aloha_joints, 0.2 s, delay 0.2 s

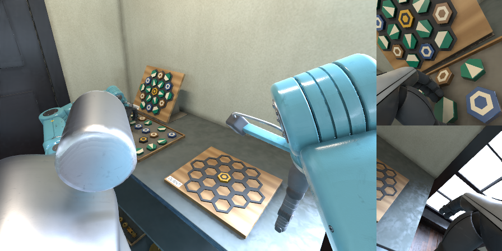R joints 155 59 -65 107 100 -115 50, 482 -297 296, 0 0 -100, 100 0 0, 96, tips 15 -12 123, 21 106 124, 4 106 125. L joints 115 97 -77 89 69 -71 35, 525 664 27, 0 0 -100, -75 -66 0, 53, tips 15 -13 124, 21 -81 125, 4 -81 125. Torso joints 29. Base. Camera 199 -374 550, 51 73 -46, 83 -56 3
[2.001, 1.686, -1.351, 1.560, 1.205, -1.232, 0.615, 0.55, 0.015, -0.013, 0.124, 0.021, -0.081, 0.125, 0.004, -0.081, 0.125, 2.711, 1.031, -1.133, 1.865, 1.737, -2.013, 0.875, 1.00, 0.015, -0.012, 0.123, 0.021, 0.106, 0.124, 0.004, 0.106, 0.125, 0.029, 0.000, 0.000, 0.000]

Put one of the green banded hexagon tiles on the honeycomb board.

[1.999, 1.688, -1.354, 1.561, 1.205, -1.226, 0.618, 0.48, 0.015, -0.018, 0.124, 0.021, -0.077, 0.125, 0.004, -0.077, 0.125, 2.710, 1.031, -1.133, 1.865, 1.737, -2.013, 0.875, 1.00, 0.015, -0.012, 0.123, 0.021, 0.106, 0.124, 0.004, 0.106, 0.125, 0.029, 0.000, 0.000, 0.000]
